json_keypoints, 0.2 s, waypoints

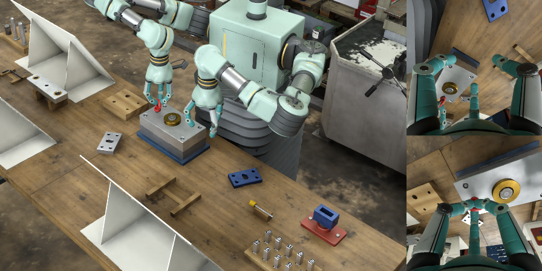R 335 -174 136, 1 -3 -100, 85 53 0, 5, tips 0 -8 145, 7 4 145, -13 8 145. L 383 51 164, 0 0 -100, 57 82 0, 76, tips 0 46 147, 40 -23 147, -40 -23 147. Camera 1532 830 1243, -64 -44 -63, -57 82 1
{"right": {"points": [333.3, -171.3, 256.1, 324.4, -181.0, 136.2, 345.6, -167.9, 136.1], "thumb": [0.0, -8.1, 144.9], "index": [7.0, 3.7, 145.4], "middle": [-12.8, 8.1, 145.4]}, "left": {"points": [383.0, 51.0, 283.7, 410.9, 90.2, 163.7, 355.8, 11.2, 163.7], "thumb": [0.0, 45.7, 146.8], "index": [40.0, -23.1, 146.8], "middle": [-40.4, -23.1, 146.7]}}

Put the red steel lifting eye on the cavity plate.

{"right": {"points": [333.0, -172.3, 253.1, 325.4, -180.4, 133.2, 342.4, -169.9, 133.1], "thumb": [-1.0, -2.0, 141.2], "index": [-1.4, 4.4, 141.9], "middle": [1.6, -2.2, 135.8]}, "left": {"points": [383.7, 50.6, 283.7, 411.0, 89.6, 163.4, 355.8, 10.4, 163.9], "thumb": [0.0, 45.2, 146.8], "index": [40.4, -23.7, 146.6], "middle": [-40.7, -23.4, 146.7]}}
